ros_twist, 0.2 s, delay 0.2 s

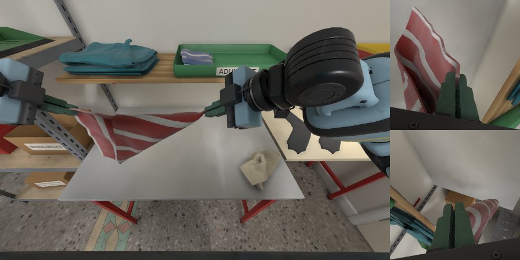R 468 -39 1092, 47 57 -68, -82 -1 -58, 3. L 469 322 1096, 56 -17 -81, 82 1 57, 3. Base. Head 0 46. Camera 199 0 1300, 70 0 -72, 0 -100 0

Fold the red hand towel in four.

right_twist: {linear: {x: 0.000, y: 0.000, z: 0.000}, angular: {x: 0.00, y: 0.00, z: 0.00}}
right_gripper: {position: 0.006}
left_twist: {linear: {x: 0.000, y: 0.000, z: 0.000}, angular: {x: 0.00, y: 0.00, z: 0.00}}
left_gripper: {position: 0.002}
cmd_vel: {linear: {x: 0.000, y: 0.000}, angular: {z: 0.00}}
head: {pan: 0.00, tilt: 0.00}
